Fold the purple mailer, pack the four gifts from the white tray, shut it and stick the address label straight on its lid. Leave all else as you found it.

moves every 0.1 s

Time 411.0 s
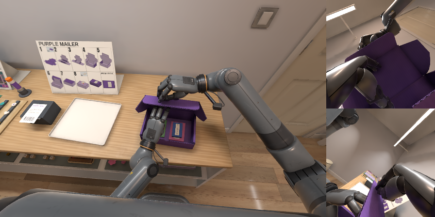C554 R498599333436577495423436506000t515545622i524551625m506551625r487548621e595602264 L499627334531537588487593466096t517513622i529396624m506393625r482393621e431619214

Rt504510496i499491496m500496497
Rr500503500
Rt505518492i499487494m500493496
Rt505519491i499486493
Rt505520491i499486493
Rt505520490i499485493
Rt505521490m500492496
Rt505522490i499484493
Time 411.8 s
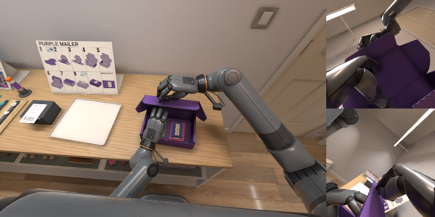C554 R498599333436577494423437506000t515546621i524551624m506551624r487551621e595602264 L499627334531537588487593465096t517513622i529396624m506393625r482393621e431619213

Rt506522489i499483492m500491496
Rt506523488
Rt506524487i499482491m500490495 Lr499494498
Ri498481492m500489495r500496500
Rt505519491i499483493m500490496
Rt504514494i499486495m500492497
Rt504509496i499489496m500493497
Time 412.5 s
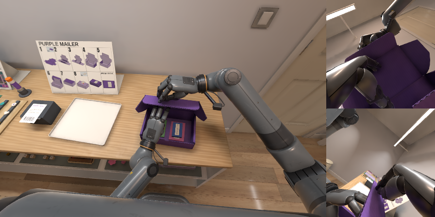C554 R498599333436577494423437506000t515546622i524551625m506551625r487547621e595602264 L499627334531537587487593465096t517513622i529396624m506393625r482393621e431619213

Rt503501500i500496498m500498498r500504500
hold
Rt503503499
Rt503506498i500496498m500497498
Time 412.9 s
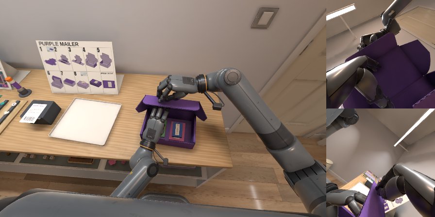C554 R498599333436577494423436506000t515543622i524550625m506551625r487551621e595602264 L499627334531537587487593465096t517513622i529396624m506393625r482393621e431619213

Rt503508497i500495497
Rt504511496i499493497m500496498
Rt504512496i499493497
Ri499493497m500495498
Ri499493497 Lr500495498
R500503499t504510497i500494497m500496498 L500499501501500499500
R500506498t504508497i500495497 L501500502502500499500
R500510497 L501501502503501499500r500496499
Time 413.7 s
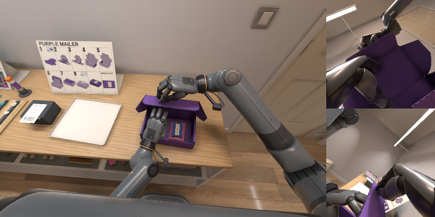C554 R498600333436577494423436506000t514544622i524549624m506551625r487551621e595603264 L499627335531536588488593467096t517513622i529396624m506393625r482392620e430619215

R500511496 L501501502503501499500
R500511496t504512495i499493496m500495497 L501502502503500499500r500497499
R500511496t504515494i499491496
R500511497t505516493i499490495m500494497 L501501502501500500500r500498499
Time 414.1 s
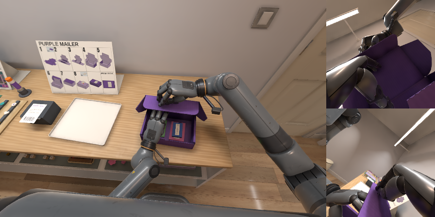C554 R498603331436577494423436506000t514544622i524549624m506551625r487551621e595604262 L499627335532531589489595470096t517513622i529396624m506393625r482391620e428620218

R500511498t505518492i499489494 L500501501501501500500r500499500
R499510498t505519492m500493497 L500502501
Rt506522490i499487493m500492496
Rt506524488i499483492m500490495 L501501501500500500500r500501500
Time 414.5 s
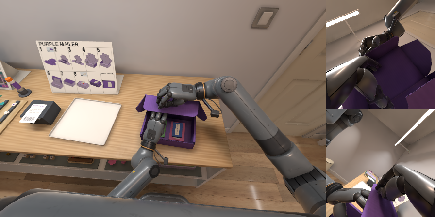C554 R498606331436577494423436506000t515547621i524551624m506552625r487551621e595605261 L499628335532530590489595472096t517513622i529396624m506393625r482390620e427620219

hold
Rt505519491i499482493m500489495r500496500 Lr500502501
Rt505514494i499485494m500490496
Rt504510496i499488495m500492497r500497498
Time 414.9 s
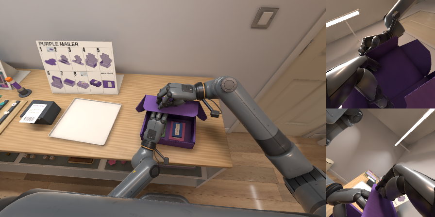C554 R498606331436577494423436506000t514546622i524549625m506552625r487550622e595605261 L500628335532530590489595472096t517513622i529396624m506393625r482392621e427620220

Rt503498501i500499499m500498499r500501499 Lr500501500
R501503501t503497501i500501500m500499499 Lr500501500
Rt503500500i500498499m500498498
Rt502503499i500495498m500497498
Rt502505499i499494498m500496498
